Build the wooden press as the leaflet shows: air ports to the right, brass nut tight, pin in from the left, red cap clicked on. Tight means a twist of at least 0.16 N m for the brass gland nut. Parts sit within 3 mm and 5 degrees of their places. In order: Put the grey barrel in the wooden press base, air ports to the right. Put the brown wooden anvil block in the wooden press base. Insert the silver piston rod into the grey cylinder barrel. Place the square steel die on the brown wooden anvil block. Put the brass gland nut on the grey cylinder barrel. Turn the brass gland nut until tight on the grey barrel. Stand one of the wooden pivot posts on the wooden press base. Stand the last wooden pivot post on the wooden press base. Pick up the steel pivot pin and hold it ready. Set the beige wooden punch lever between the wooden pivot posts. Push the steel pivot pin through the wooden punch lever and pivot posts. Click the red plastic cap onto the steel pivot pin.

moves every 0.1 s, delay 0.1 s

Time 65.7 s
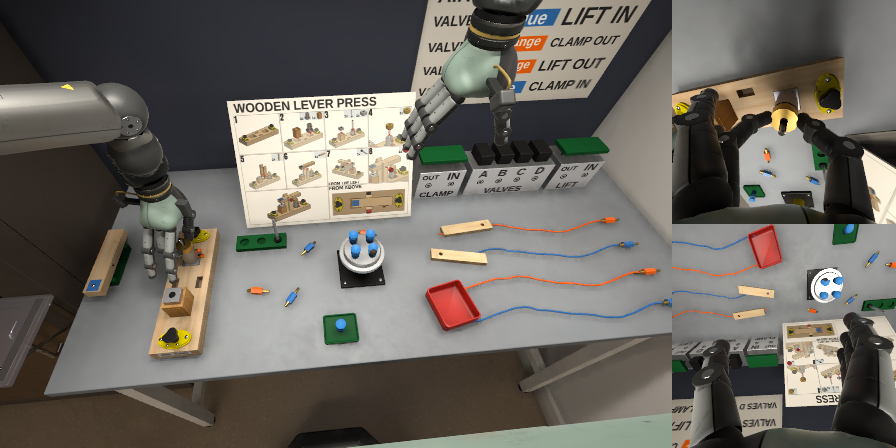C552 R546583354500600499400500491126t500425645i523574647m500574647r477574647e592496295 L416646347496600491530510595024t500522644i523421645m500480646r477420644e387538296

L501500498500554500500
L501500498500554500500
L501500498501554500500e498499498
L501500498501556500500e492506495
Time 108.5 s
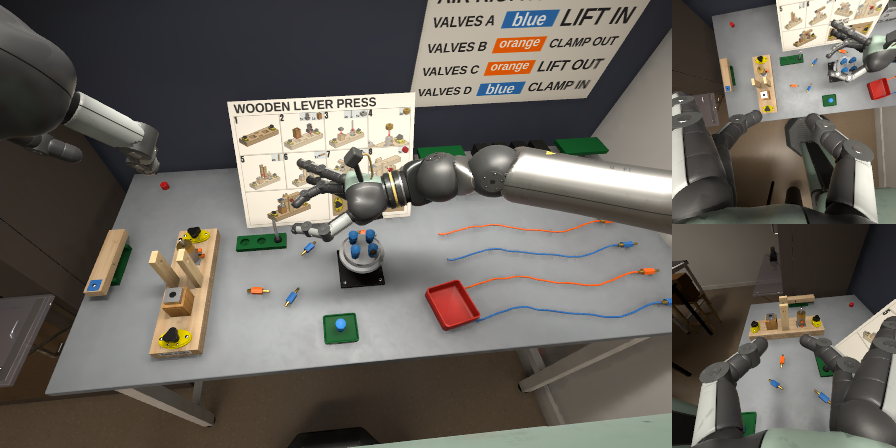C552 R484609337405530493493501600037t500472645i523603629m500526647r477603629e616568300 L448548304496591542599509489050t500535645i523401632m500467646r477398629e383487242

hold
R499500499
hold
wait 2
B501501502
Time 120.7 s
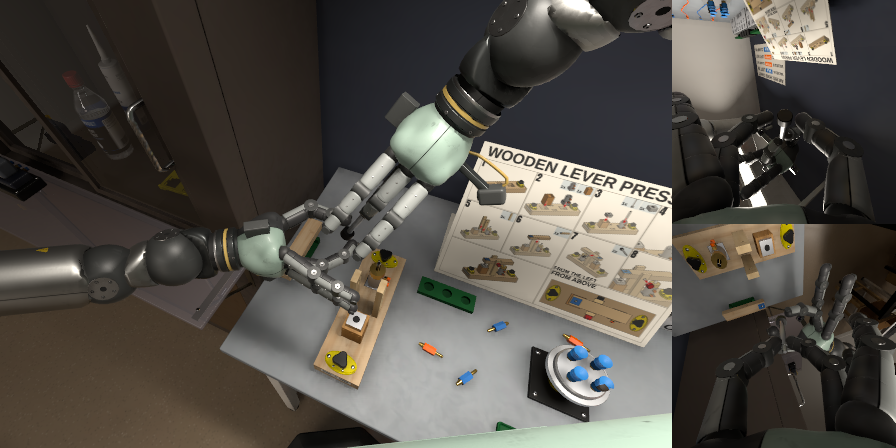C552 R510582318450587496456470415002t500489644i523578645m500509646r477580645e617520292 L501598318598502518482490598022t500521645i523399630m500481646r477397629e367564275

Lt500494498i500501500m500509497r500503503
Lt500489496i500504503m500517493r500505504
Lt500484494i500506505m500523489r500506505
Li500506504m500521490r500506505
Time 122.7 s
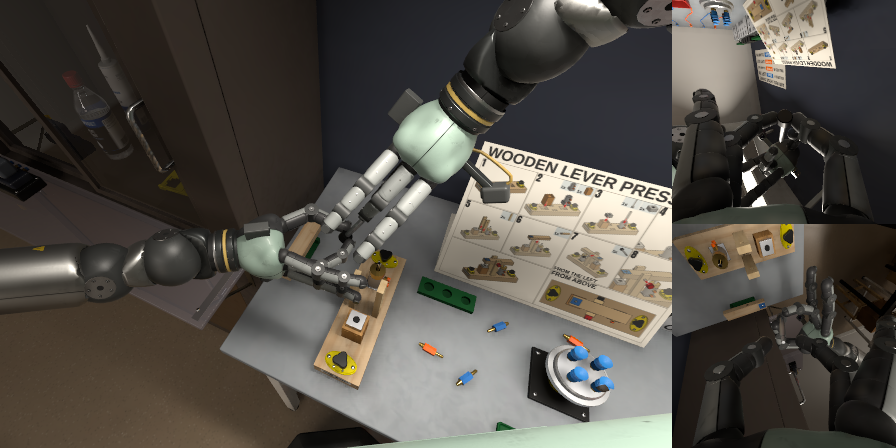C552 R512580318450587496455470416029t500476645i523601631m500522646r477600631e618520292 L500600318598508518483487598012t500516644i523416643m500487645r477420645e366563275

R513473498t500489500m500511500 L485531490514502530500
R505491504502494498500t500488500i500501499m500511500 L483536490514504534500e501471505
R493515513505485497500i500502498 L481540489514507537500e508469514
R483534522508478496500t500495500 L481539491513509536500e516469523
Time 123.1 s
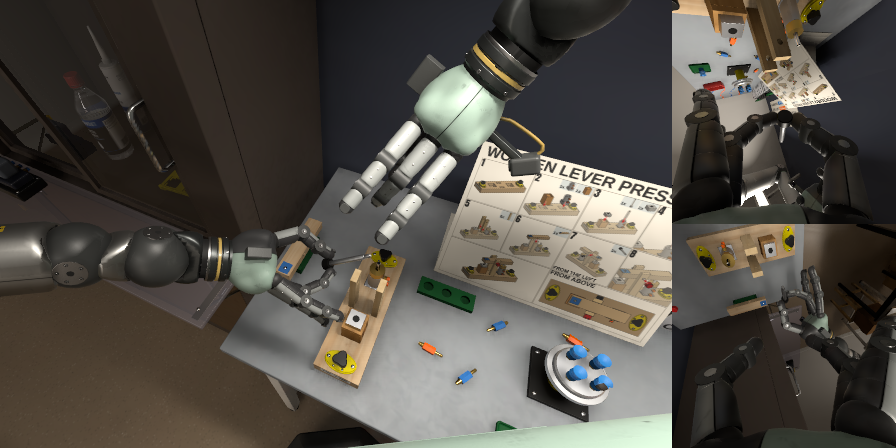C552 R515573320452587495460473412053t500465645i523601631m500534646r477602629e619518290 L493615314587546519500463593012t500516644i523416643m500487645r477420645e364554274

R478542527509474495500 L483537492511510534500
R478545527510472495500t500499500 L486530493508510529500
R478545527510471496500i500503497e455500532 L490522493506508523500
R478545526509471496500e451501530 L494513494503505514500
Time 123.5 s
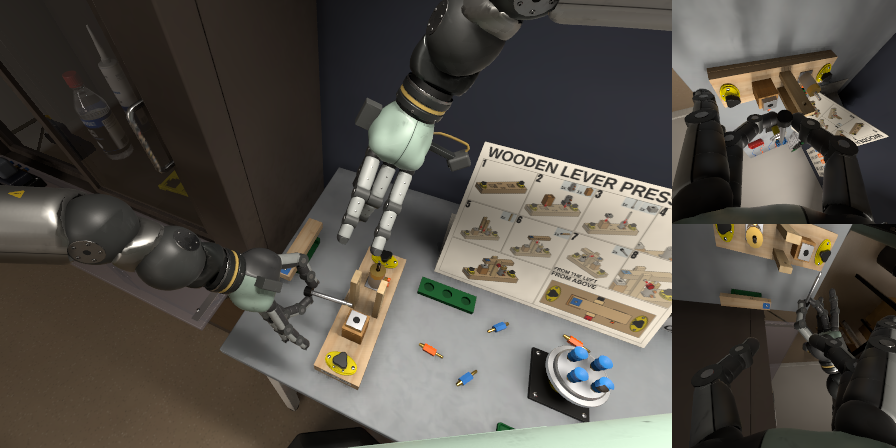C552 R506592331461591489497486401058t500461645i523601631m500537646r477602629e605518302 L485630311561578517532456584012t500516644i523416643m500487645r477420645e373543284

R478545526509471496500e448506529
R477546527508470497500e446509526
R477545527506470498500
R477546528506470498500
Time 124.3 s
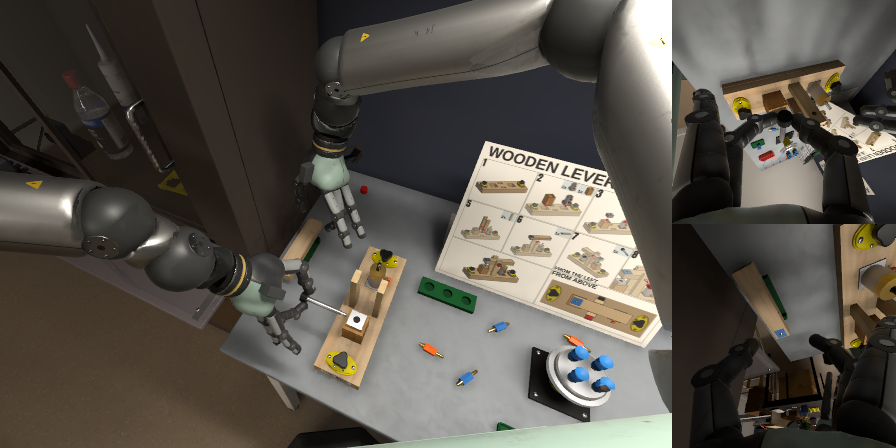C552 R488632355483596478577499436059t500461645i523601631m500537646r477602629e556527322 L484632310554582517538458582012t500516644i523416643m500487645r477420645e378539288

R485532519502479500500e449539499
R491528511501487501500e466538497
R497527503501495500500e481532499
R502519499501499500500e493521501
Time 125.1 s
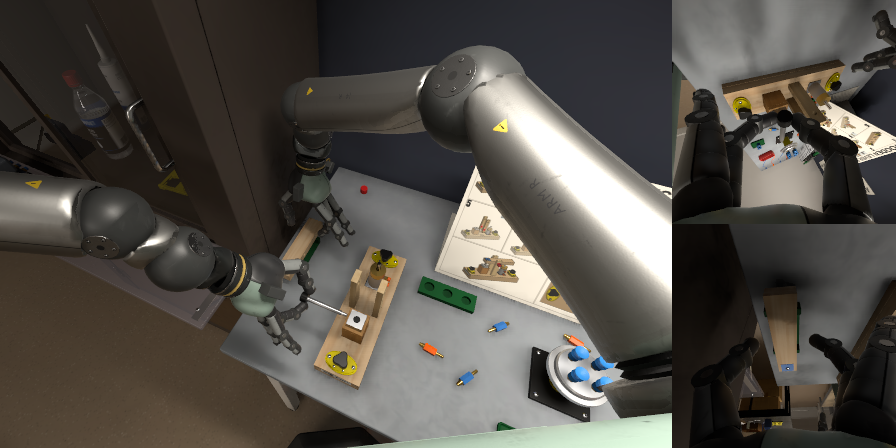C552 R482650363489596476591500459059t500461645i523601631m500537646r477602629e533547322 L484632310555582517538458582012t500516644i523416643m500487645r477420645e378539288

L501500499
L502500499
L503500499
hold
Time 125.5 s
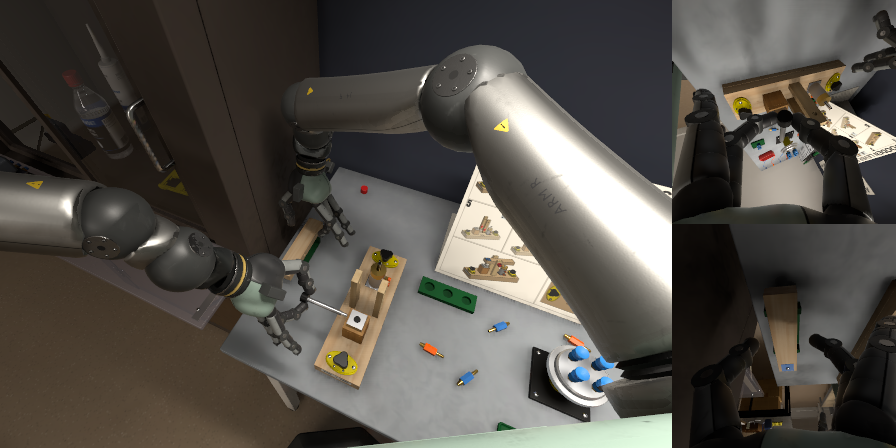C552 R482650362489597476591500459059t500461645i523601631m500537646r477602629e534546322 L484632310555582517538458582012t500516644i523416643m500487645r477420645e378539289

hold
R501507498t500501500i500502498m500499500 L501500499
R501515497t500504500m500496500
R501518497t500508500m500493500
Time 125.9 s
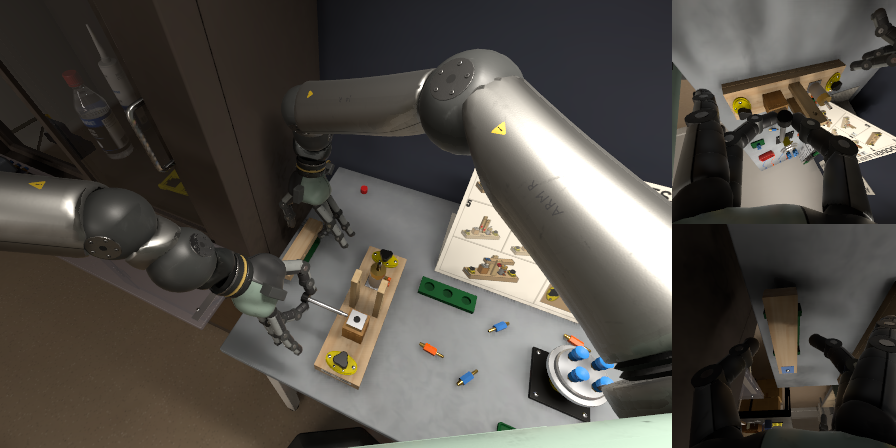C552 R482653362489596476591500459057t500462645i523600631m500536646r477602629e533549322 L485633310555582517538458582012t500516644i523416643m500487645r477420645e378539289

R501516499500500500500t500510500m500490500e491520497 L501499499
R502509498t500512500m500489500e493516498
R502502498t500512500m500488500e497508498
Rt500507498i500502498m500491498r500499501e497503500
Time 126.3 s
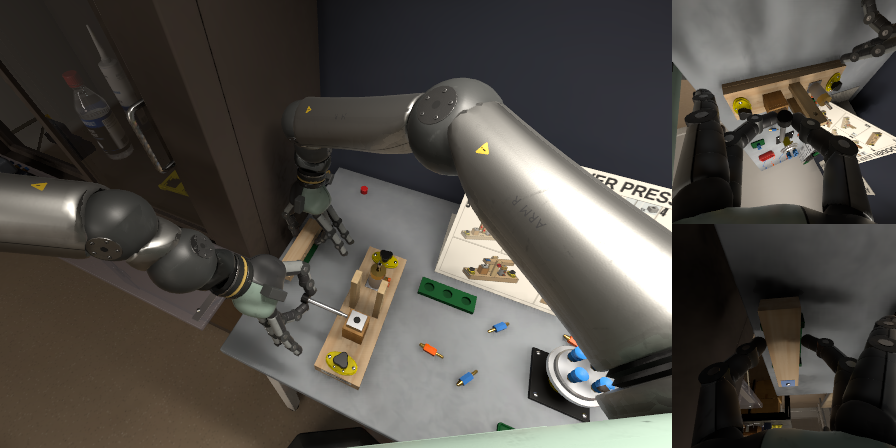C552 R482659362489596476591500459037t500472645i523600632m500526646r477602629e531554321 L485633310555582517538458582012t500516644i523416643m500487645r477420645e379540289

Rt500515495i500499501m500478492r500496503
Rt500524490i500496503m500465483r500494505
Rt500526489i500494505m500462481r500494505
Rt500527489i500493505m500462481r500494505
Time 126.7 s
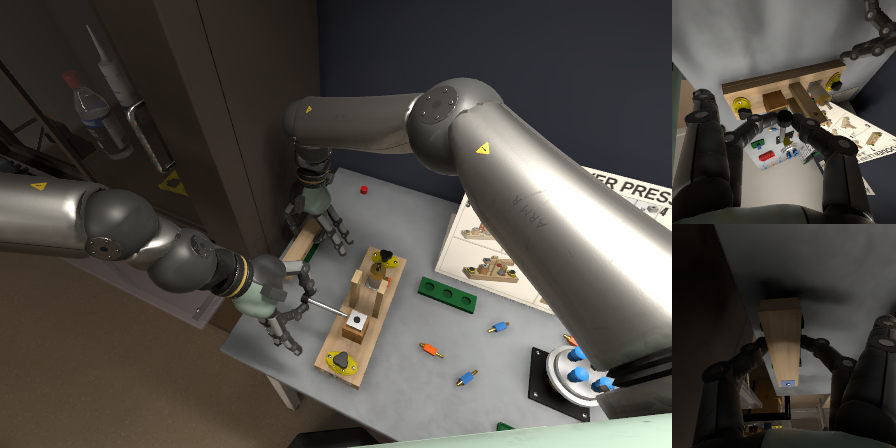C552 R482658362489596476591500459030t500475644i523597634m500523646r477598632e531554321 L485633310555582517538458582012t500516644i523416643m500487645r477420645e378540289

Ri500493505r500494505
R501499498r500493504
Ri500494504r500493504
Rr500493504
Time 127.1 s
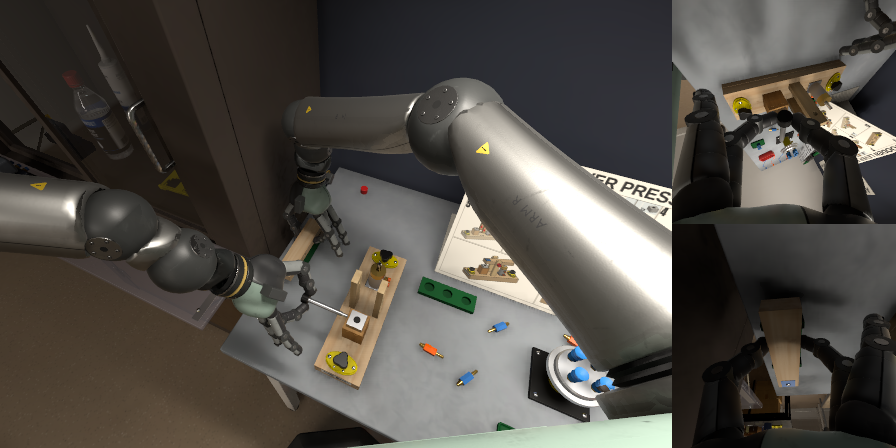C552 R482658362489596476591500459030t500476644i523590639m500523646r477590638e531554321 L485633310555582517538458582012t500516644i523416643m500487645r477420645e379540289

R502499498r500493504
hold
R502498498r500494503
Rr500494503
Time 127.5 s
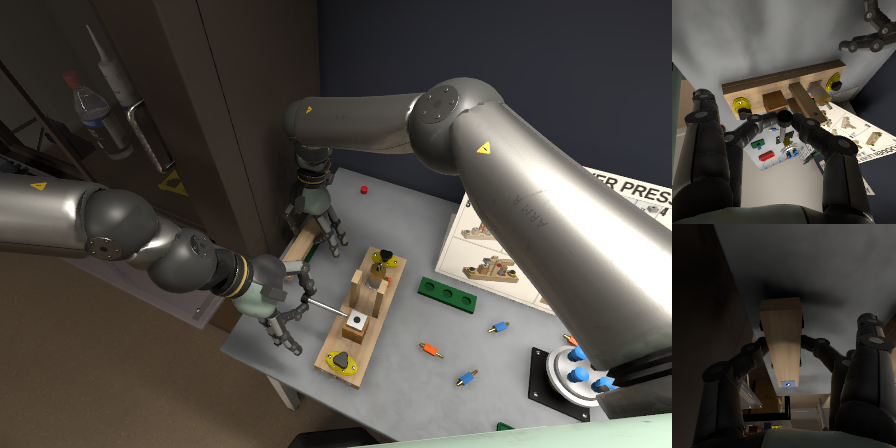C552 R482658362489596476591500459030t500476644i523586642m500523646r477582643e532554322 L485633310555582517538458582012t500516644i523416643m500487645r477420645e378540289

hold
R502494498
R501485498
R503472500501499500500
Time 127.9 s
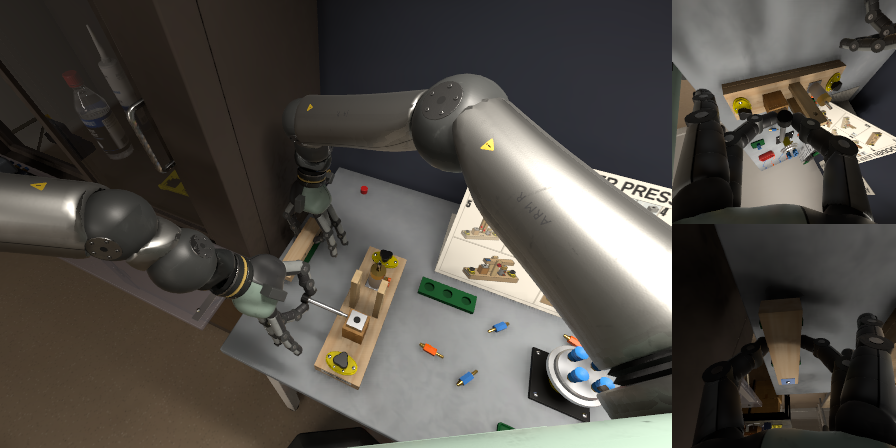C552 R482657362489596476591500459030t500476644i523586642m500523646r477578645e532553322 L485633310555582517538458582012t500516644i523416643m500487645r477420645e379540289

R505460501503497500500
R510451499504495499500
R517444495505494499500
R526444488504495499500
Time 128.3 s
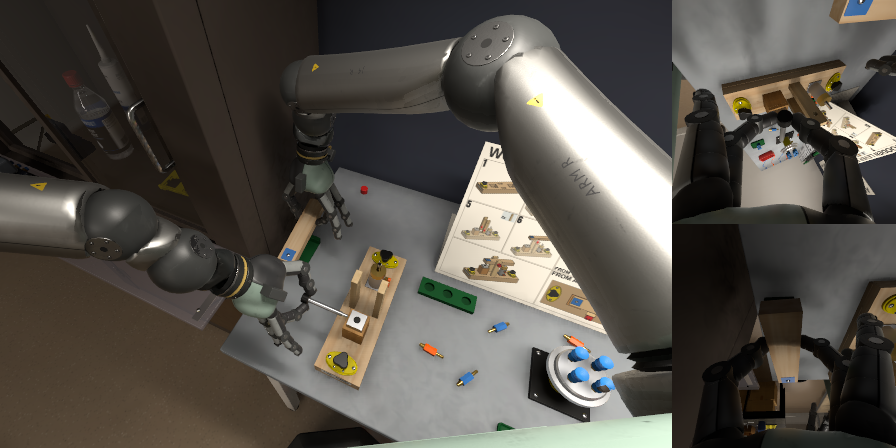C552 R485639362492598480593501464030t500476644i523586642m500523646r477578645e538540322 L485633310555582517538458582012t500516644i523416643m500487645r477420645e379540289

R535451480503496500500
R541463471503498501500 L496497501502497502500
R545475463501500503500 L485494505506492505500
R544487456499502505500 L485495516506492505500
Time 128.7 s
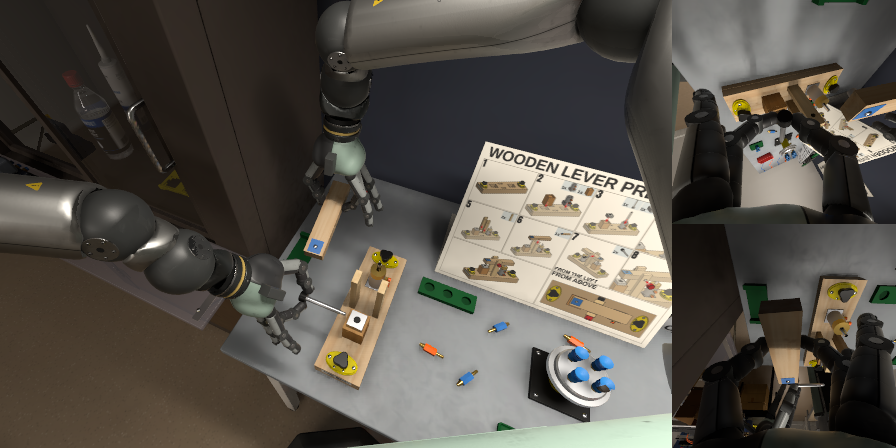C552 R500620353491599486595504468029t500476644i523586642m500523646r477578645e560522320 L483632310552583521536456582012t500516644i523416643m500487645r477420645e378539288

R541496451498504506500 L495498535503496503500e509494507
R534503453498505506500e560506482 L507501545498502500500e516496515
R526506459497505506500e547509483 L517502542494506496500
R517510471497504504500 L516507528494506496500
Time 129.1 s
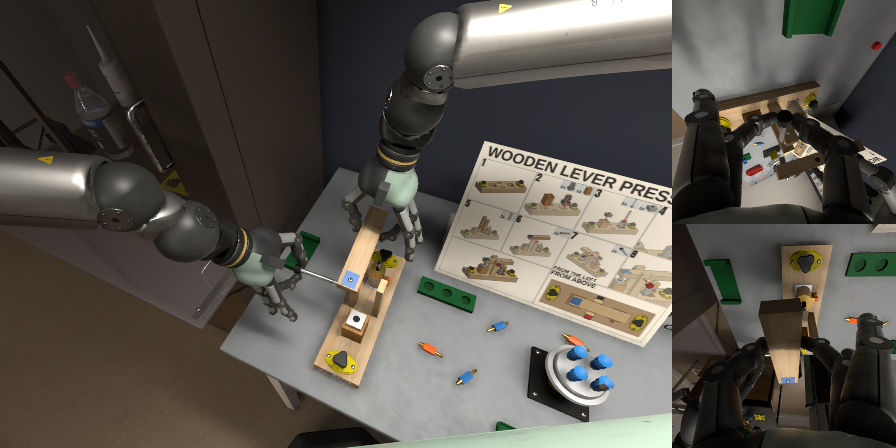C552 R515618333482597486592512462029t500476644i523586642m500523646r477578645e590521313 L481632326550584523535456583012t500516644i523416643m500487645r477420645e380537291

R507516486 L509514511
R500515495 L502515500500501499500
R498508498
hold
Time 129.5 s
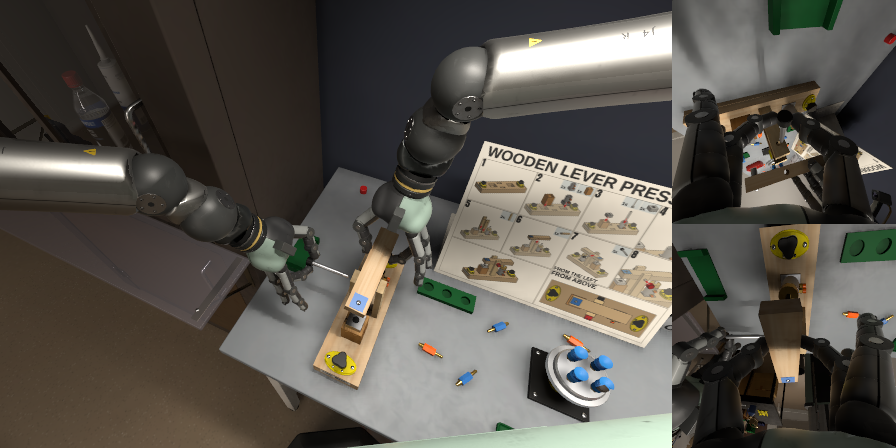C552 R518624328479596484591513460029t500476644i523586642m500523646r477578645e598525310 L485637330553583517538459583012t500516644i523416643m500487645r477420645e384541295

hold
R501499499500500501500 L501499499
hold
hold
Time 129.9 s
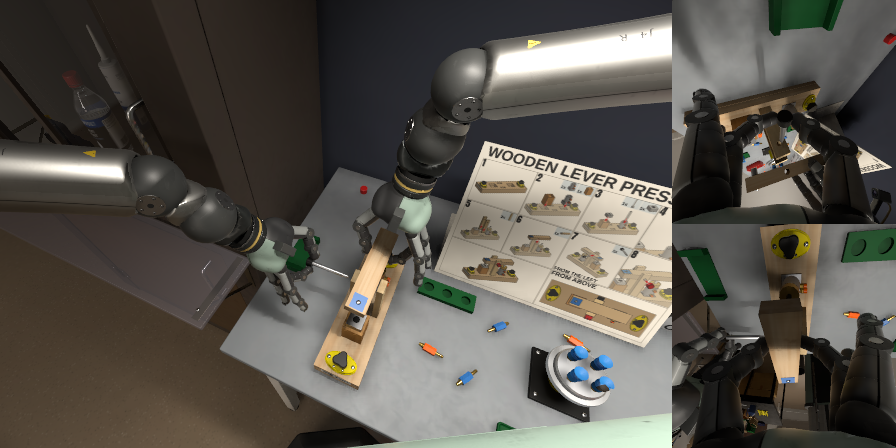C552 R518624328478596484591514460029t500476644i523586642m500523646r477578645e598526310 L485637331553583518537458583012t500516644i523416643m500487645r477420645e384541295

hold
hold
R499499499 L498499499
R499499499 L498498499
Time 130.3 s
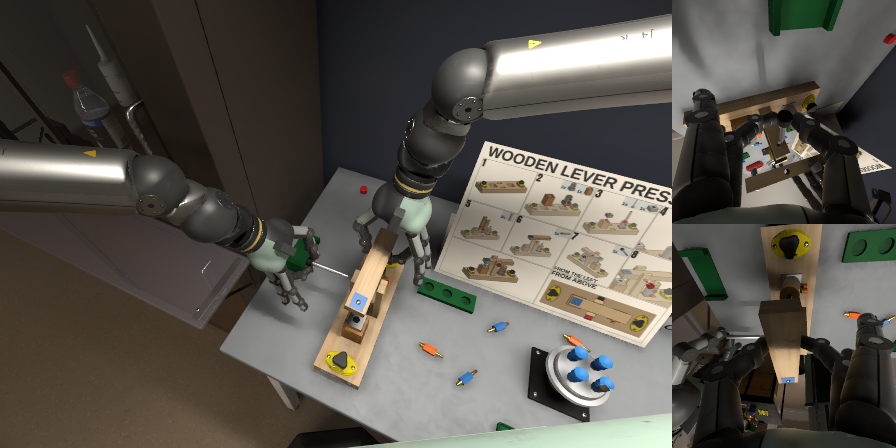C552 R518624328478596484591514460029t500476644i523586642m500523646r477578645e598526310 L485637331553583518537458583012t500516644i523416643m500487645r477420645e384541295

R499499499
hold
hold
R501503501497499501500 L501500499
R501507502495499502500 L501500498
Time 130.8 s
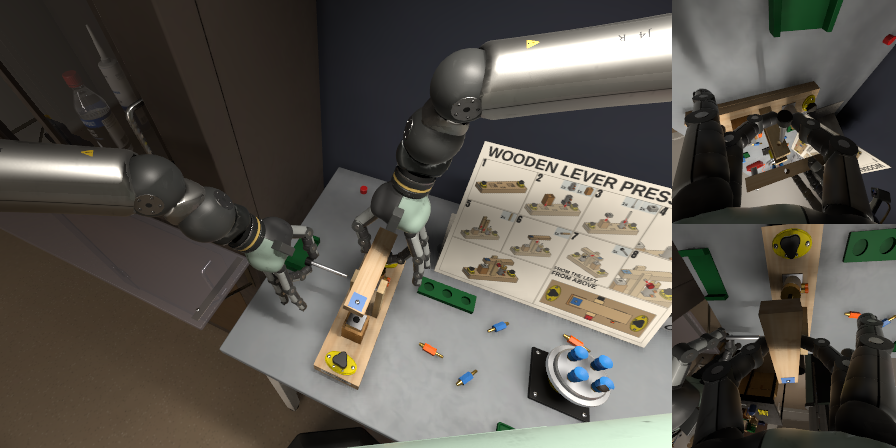C552 R518624328478596484591514460029t500476644i523586642m500523646r477578645e598526311 L485637331553583518537458583012t500516644i523416643m500487645r477420645e384541295

R500507501496499502500
R501505499 L501500498500501499500
R503504497
R503502497
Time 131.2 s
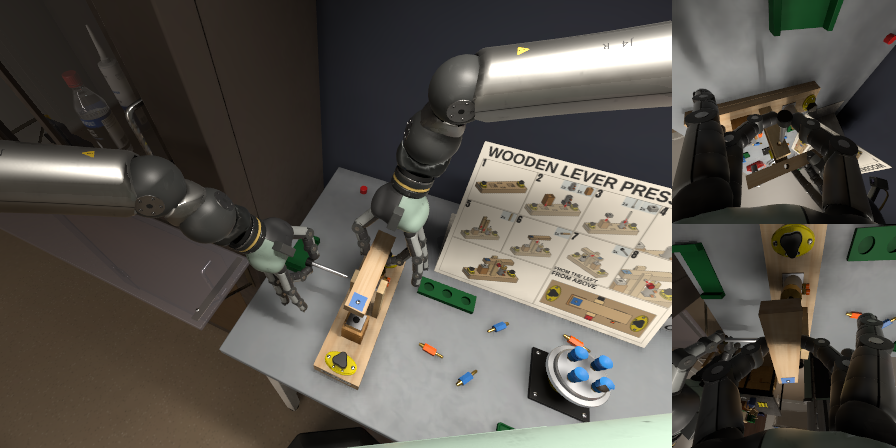C552 R518627329476595479591514461029t500476644i523586642m500523646r477578645e597528311 L485637330554582517538458583012t500516644i523416643m500487645r477420645e384541294

R502502498499500499500
R500503499498501497500 L501500499
R498505500497501494500 L501500499500501499500
R498506501497500492500
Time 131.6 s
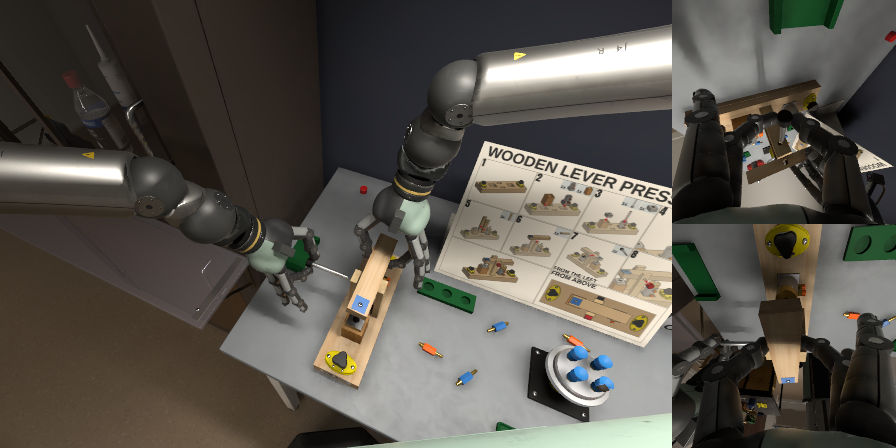C552 R519629328478595477591511460029t500476644i523586642m500523646r477578645e596529313 L485638330554582517538458583012t500516644i523416643m500487645r477420645e384542295

R498508500498500493500 L500500498
R498510499499500496500
R500511499499500498500 L502499497499500500500
R501510499 L502499498
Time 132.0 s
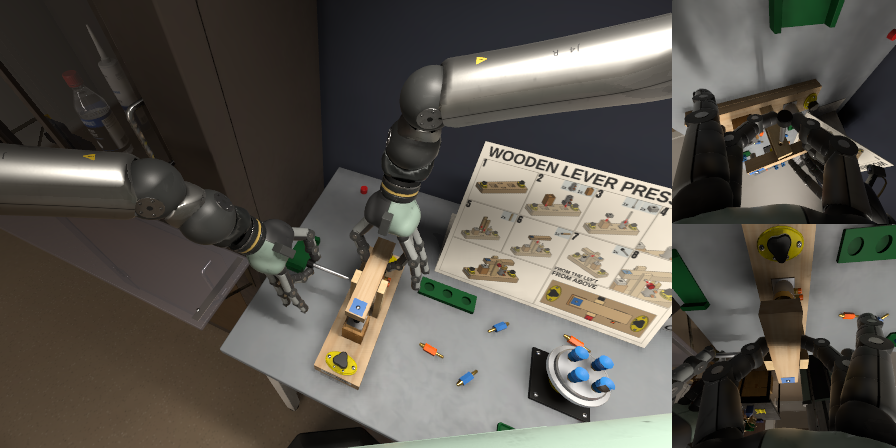C552 R519633329487596474591501460029t500476644i523586642m500523646r477578645e589529316 L486638330555582517538458582012t500516644i523416643m500487645r477420645e384542294

R501505499500500499500 L501499499500501499500
hold
R500499499 L499499499500500500500
R500499499
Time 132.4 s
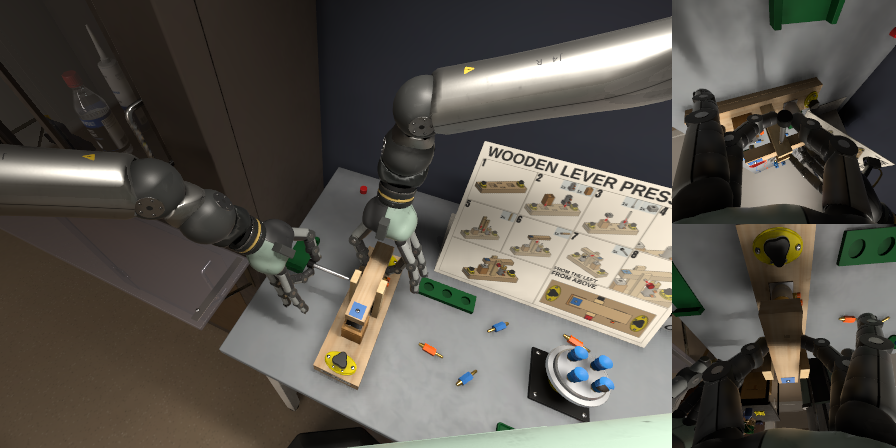C552 R518636329489596473591500460029t500476644i523586642m500523646r477578645e587531317 L486638330556582515538458582012t500516644i523416643m500487645r477420645e384542294

L501499499
hold
R501499499 L501500499
R501499499 L501500499
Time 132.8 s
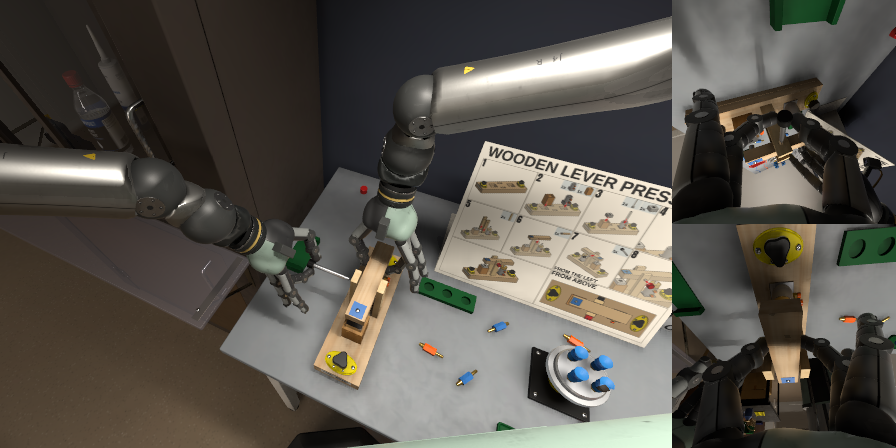C552 R518636329489596474591500460029t500476644i523586642m500523646r477578645e587531317 L486638330555582515538458582012t500516644i523416643m500487645r477420645e384542295

L501499499
hold
Lt500486494m500520491
hold
L501499498
hold
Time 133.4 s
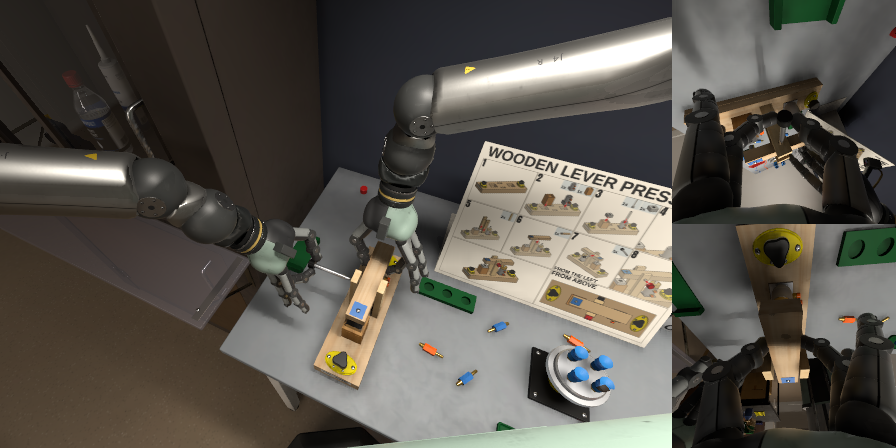C552 R519636329489596474591500460029t500476644i523586642m500523646r477578645e587531317 L486638330556582516538458582012t500516644i523416643m500486646r477420645e384542295

R500499498 L502499497500499501500
L503499497
L504499497
L504500497
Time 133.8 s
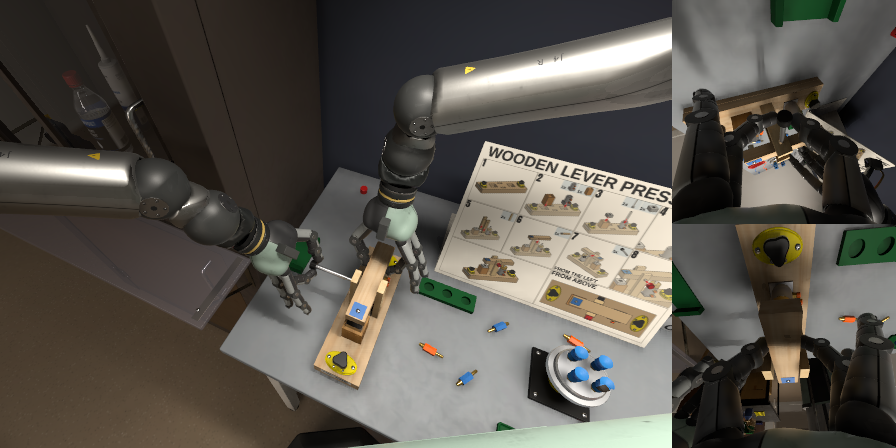C552 R519636329489596474591500460029t500476644i523586642m500523646r477578645e587531317 L487638329555582516538459583012t500516644i523416643m500486646r477420645e385542295

L505500497
L506499496
L506499496
L505499497
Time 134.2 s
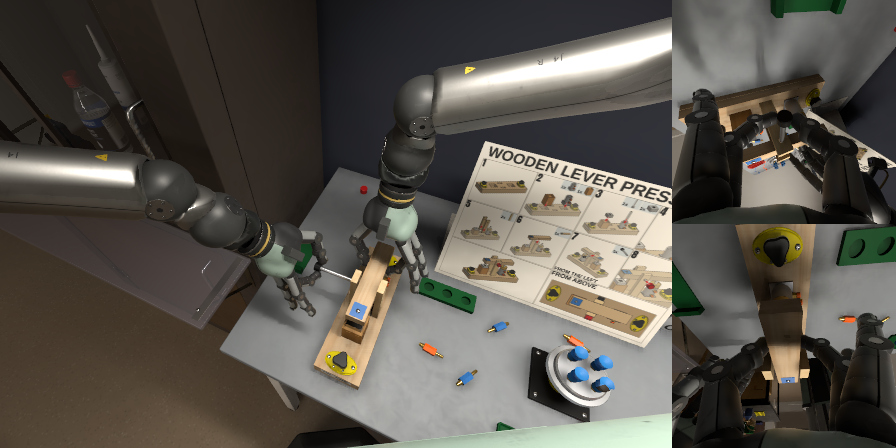C552 R519636329489596474591500460029t500476644i523586642m500523646r477578645e587531317 L490638328555582516538459583012t500516644i523416643m500486646r477420645e387542297

L504499497
L505499496
L504499497
hold
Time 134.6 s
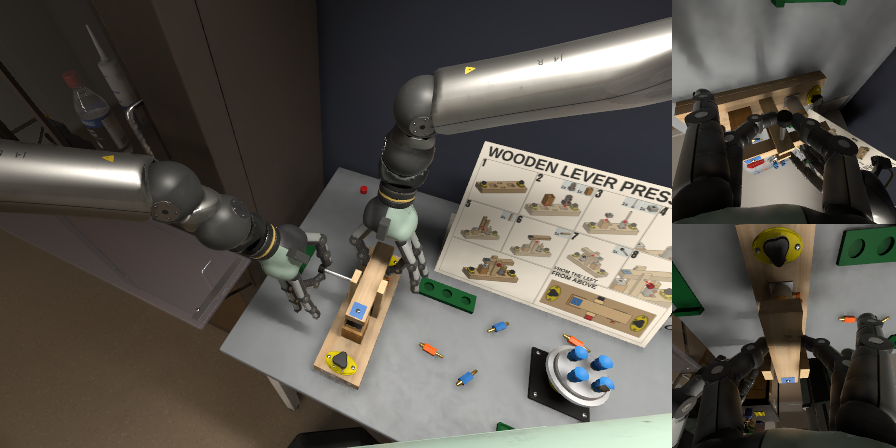C552 R519636329489596474591500460029t500476644i523586642m500523646r477578645e587531317 L491638327555582516538459583012t500516644i523416643m500486646r477420645e388542298

L501499499
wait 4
L499499499
hold
hold
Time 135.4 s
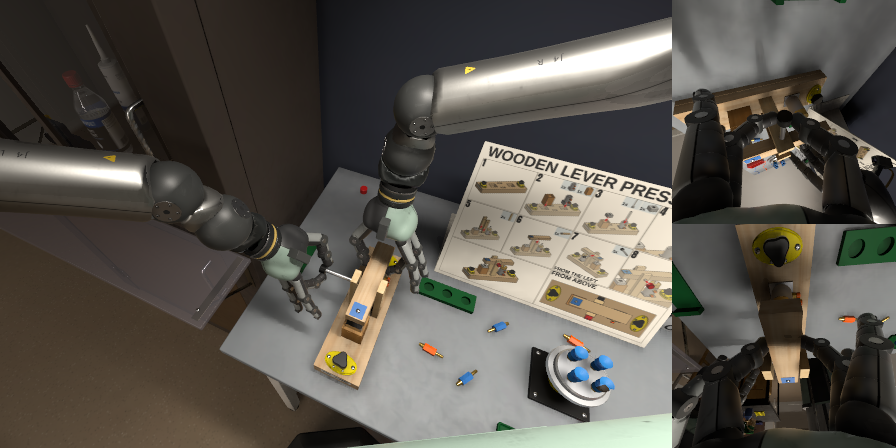C552 R519636329489596474591500460029t500476644i523586642m500523646r477578645e587531317 L492638327555582516538459583012t500516644i523416643m500486646r477420645e388542298

Rm500461480
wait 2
L504499497
L509499494
L512500493e510500507
L512500493e510499507
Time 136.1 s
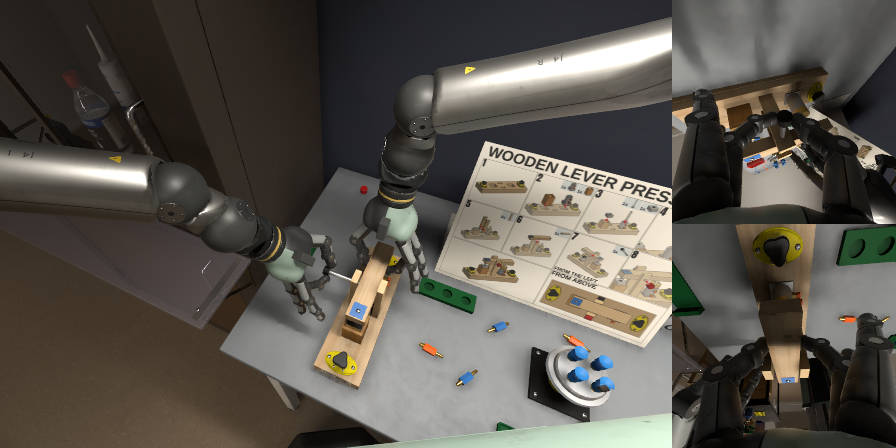C552 R519636329489596474591500460029t500476644i523586642m500523646r477578645e587531317 L494638326555582516538459583012t500516644i523416643m500486646r477420645e389543299

L511499494e508500506
L508499495e505501504
L506499496e504501503
L506499496e504501503
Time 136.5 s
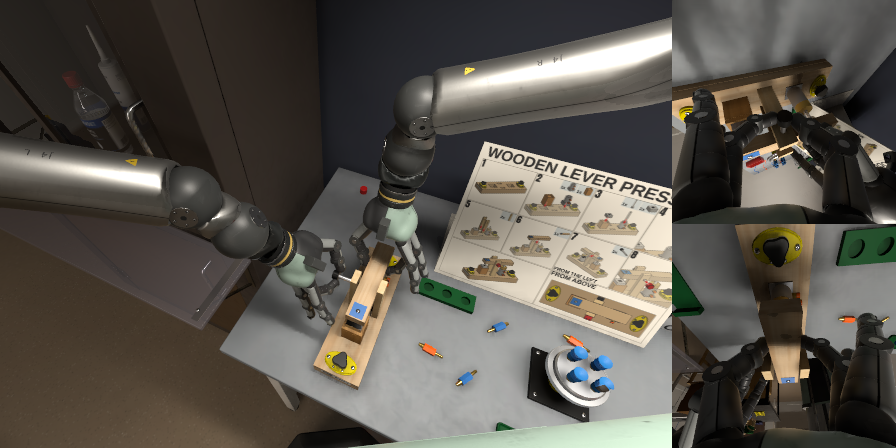C552 R519636329489596473591500460029t500476644i523586642m500523646r477578645e587531317 L498638324555582516538459583012t500516644i523416643m500486646r477420645e393542301

L506499496e504500503
L507500496e506500504
L506499496
L504499497
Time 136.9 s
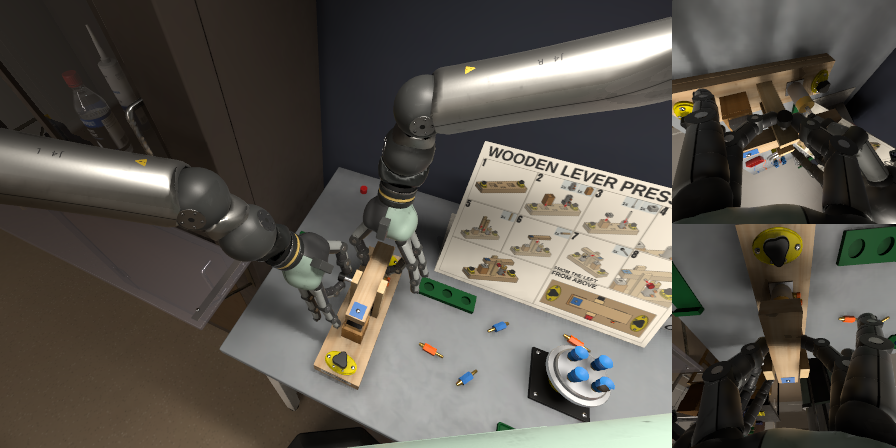C552 R519636329489596474591500460029t500476644i523586642m500523646r477578645e587531317 L501638323555582516538459583012t500516644i523415643m500486646r477420645e395542303

hold
hold
hold
Rt500522492m500466484 Lt500488495m500518493
R500499499501500500500t500509497m500485495 L499499499t500495498i500498499m500508497
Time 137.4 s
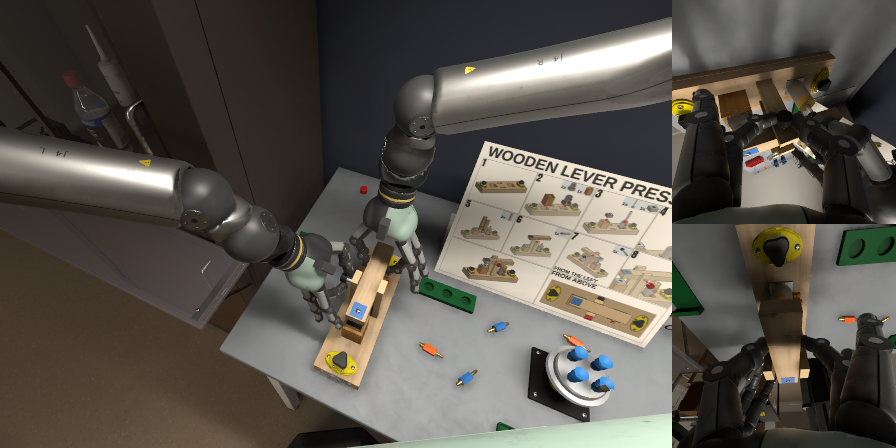C552 R519636329489596474591500460029t500476644i523586642m500523646r477578645e587531317 L501638322555582516538459583012t500516644i523415643m500486646r477420645e396542303

Rt500499500m500500501 Lt500501500i500499500m500501500
Rm500501500 Lm500500499
Lt500501500m500500499
Rt500499500m500500499 Lt500501500i500501500m500499500
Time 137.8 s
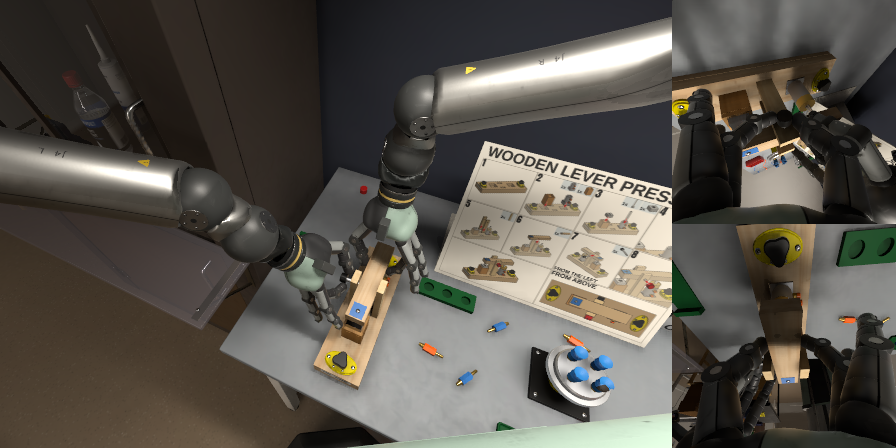C552 R518636329489596474591500460034t500474644i523586642m500525647r477578645e587531317 L501638322555582516538459583015t500518644i523415643m500485646r477420645e396542303

Rt500498500m500501500 Lt500503500i500497498m500497500r500496498
Rt500494500i500504497m500505500r500506497 Lt500506500i500494496m500493500r500492495
Rt500490500i500509494m500509500r500515492 Lt500506500i500488492r500487492
Rt500492500i500510493m500507500r500517490 Li500488492r500484490
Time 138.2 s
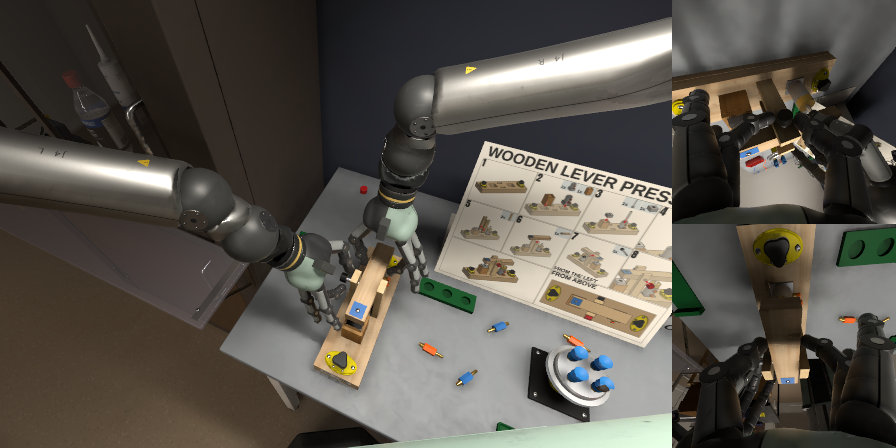C552 R519636329489596474591500460040t500471645i523587641m500528646r477581644e587531317 L501638322555582516538459583023t500521644i523412640m500480646r477415642e396542303

Ri500510493r500516490 Li500490492m500498501r500487491
Ri500507494r500511492 Lt500501501i500494495r500491493
R501496500t500501500i500507494m500499500r500508494 L498500500r500495495
R502487502t500505500i500504497m500492499r500502498 L492500503r500496497
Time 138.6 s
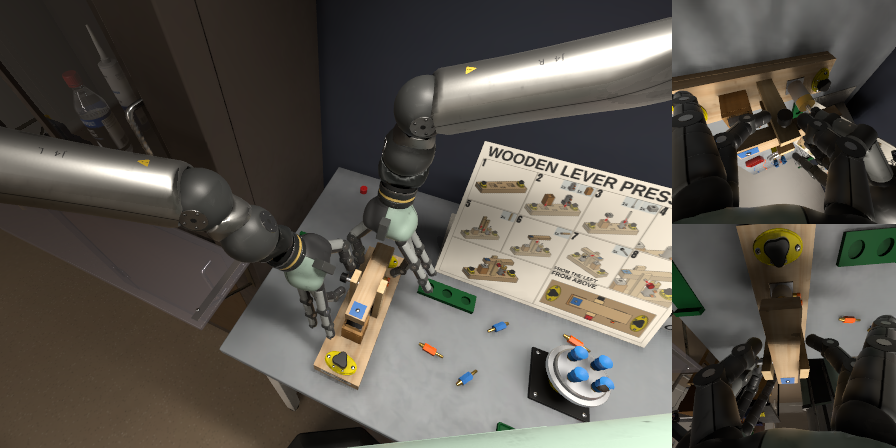C552 R519636329489596474591500460051t500465644i523598633m500533646r477600632e587531317 L501638322555582516538459583030t500525645i523402634m500477647r477400632e396542303

R502477505t500502500i500505496m500499500r500502498 L487499505i500496496
R502471506499500500500r500502498e499482495 L486499505
R502474512500499500500 L488499504i500496497
R501487525505497499500 L494499502i500497498
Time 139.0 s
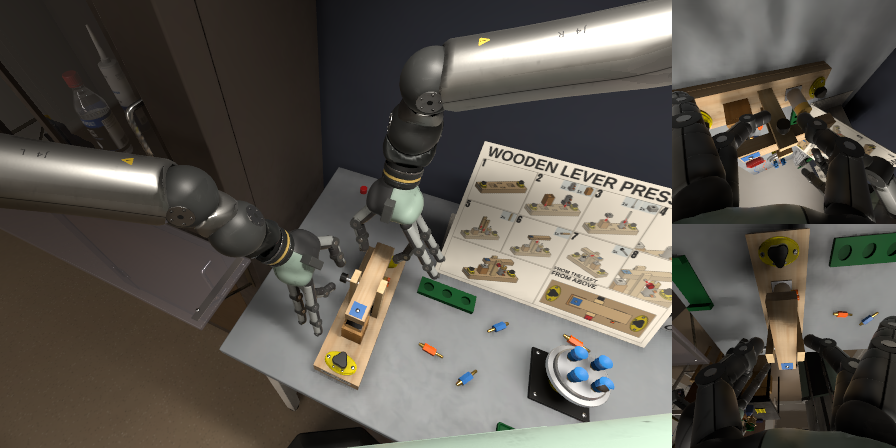C552 R520626332488596474592500460047t500467645i523602630m500531646r477600632e588526315 L496638325555582516538459583030t500525645i523401632m500477647r477397629e392543301

R500500537510496499500r500504497 Li500496497
R499506547512495498500
R498509552513494498500r500502498
R498512554515493497500
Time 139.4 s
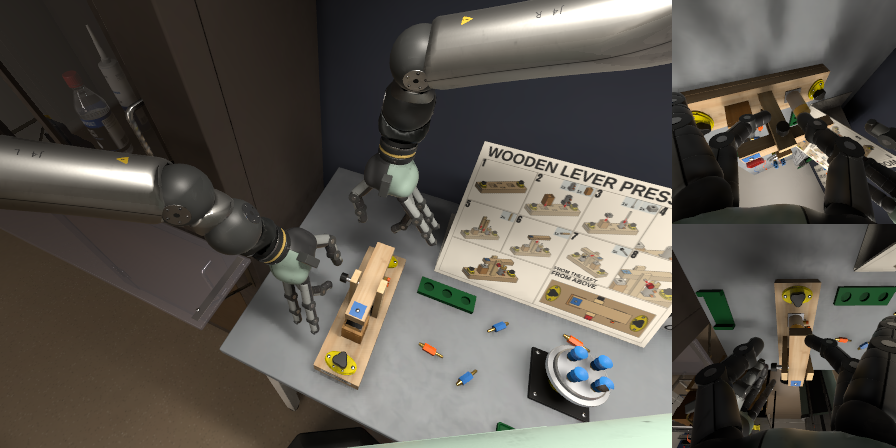C552 R519627353492599489594504468048t500467645i523601630m500532646r477603629e579523317 L495638325555582516538459583030t500525645i523397629m500477647r477397629e391542300

R498515553515493497500
R498517552515493497500 L500499498
R499519551514494496500e477522510
R499522551514494496500e478531511
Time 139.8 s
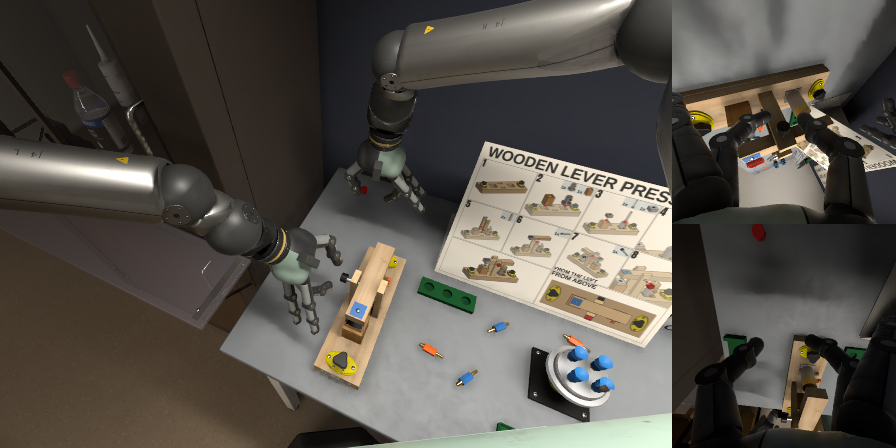C552 R519633374497600507597505477048t500467645i523601630m500532646r477603629e572527320 L495638325555582516538459583030t500525645i523397629m500477647r477397629e391542300

R499525549514494496500e477533510
R499526547513494496500
R499525543512495496500e473534506
R499521536511496496500e479534504
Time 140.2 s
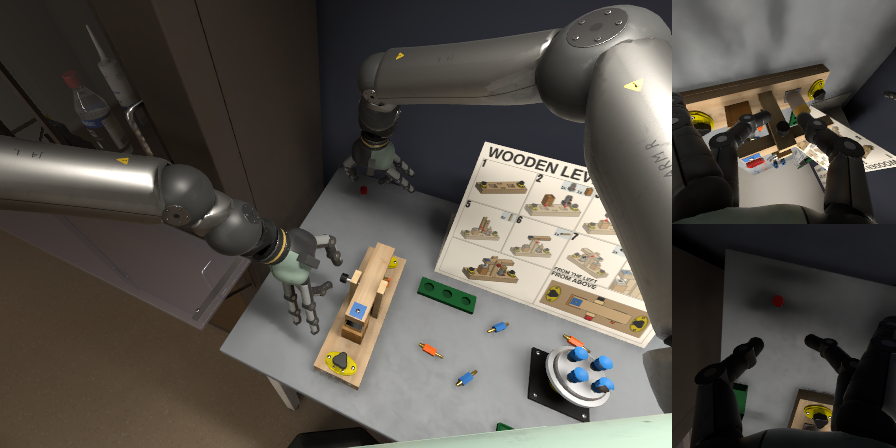C552 R519644396501597524599502487048t500467645i523601630m500532646r477603629e561539324 L495638325555582516538459583030t500525645i523397629m500477647r477397629e391542300

R500521525508497497500e482529503
R500524511e485523501
R500523501 Le500501500
R500511499
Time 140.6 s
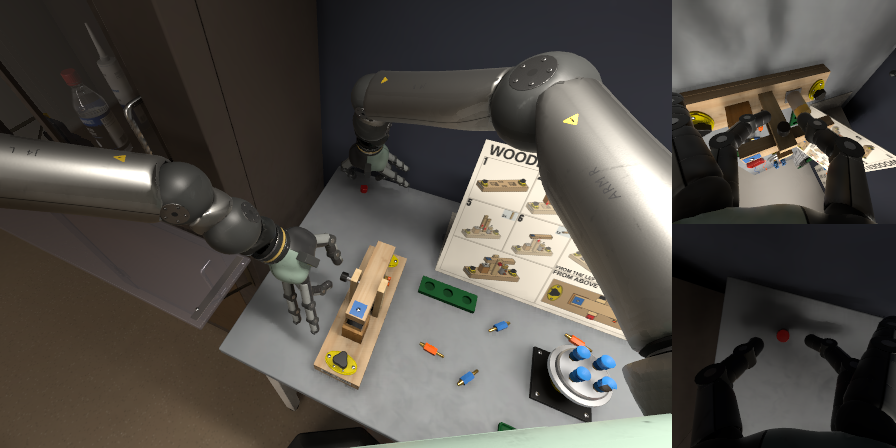C552 R519653405504595532600499491048t500467645i523601630m500532646r477603629e554549325 L495636325555582516538459583030t500525645i523397629m500477647r477397629e391541299

hold
hold
hold
hold
R501502499m500500501e498509499
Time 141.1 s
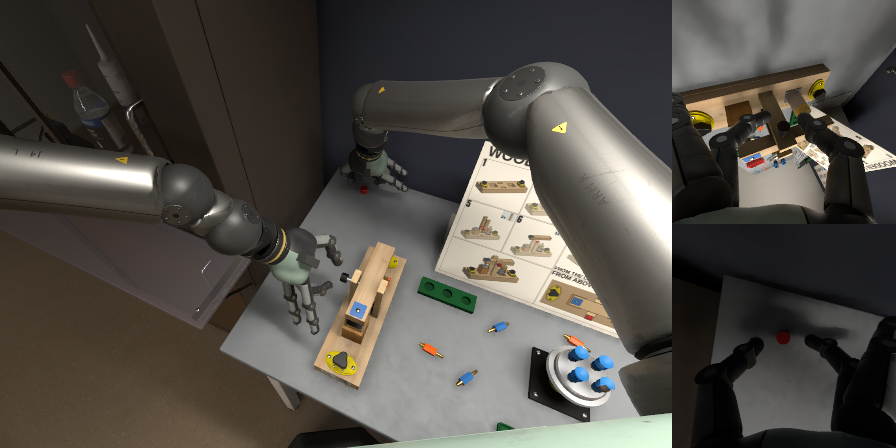C552 R518656405503594533600500490048t500467645i523601630m500532646r477603629e553552325 L495638325555582516538459583030t500525645i523397629m500477647r477397629e391542300

R500505499t500504500m500496500e498514500
R501508498t500507500m500492500e497514499 Le499500500
R500509498t500511500m500489500e495513498
R501510499t500511500m500489500e492514499
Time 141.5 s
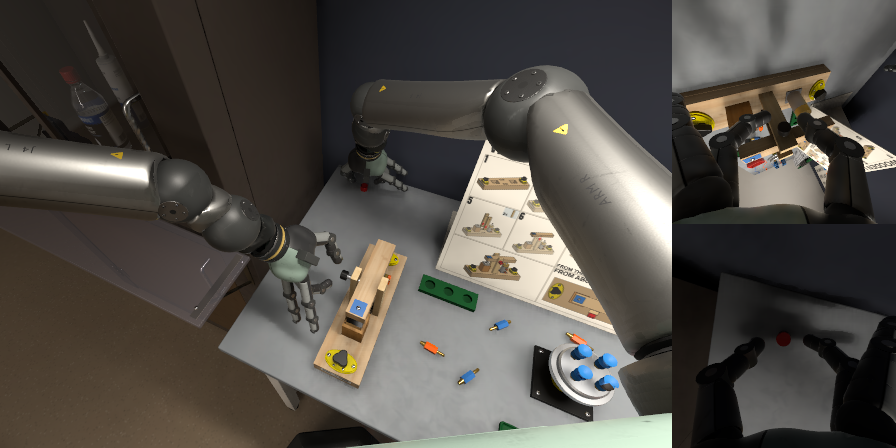C552 R518657405503594533600500491042t500469645i523601630m500529647r477603629e553554325 L495636325555582516538459583030t500525645i523397629m500477647r477397629e390541299

R501514497t500511500m500488500
R501506499t500511500m500490500
R500501499t500503499i500501499m500495498r500499501
Rt500505498i500498502m500491496r500495505
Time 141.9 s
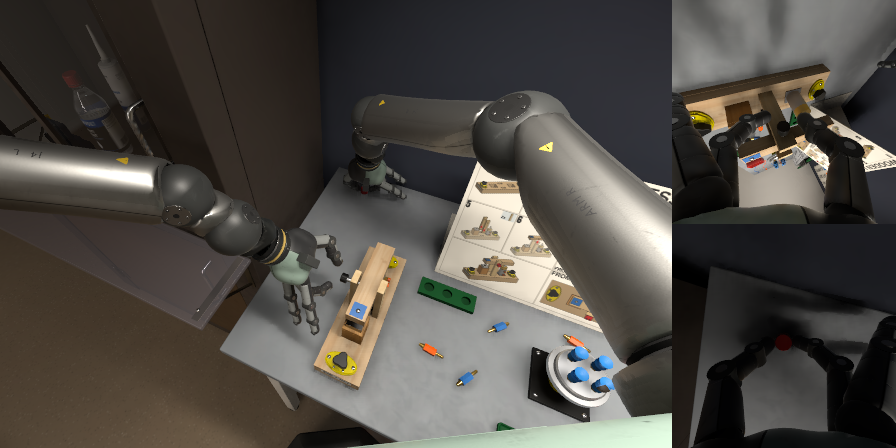C552 R518663405503594533600500490017t500482645i523601630m500516647r477603629e552560325 L495638325555582516538459583030t500525645i523397629m500477647r477397629e391542300

Rt500507497i500494505m500487494r500494505
Ri500492506m500488496r500494505
Ri500492506r500494505
Ri500493505r500494505
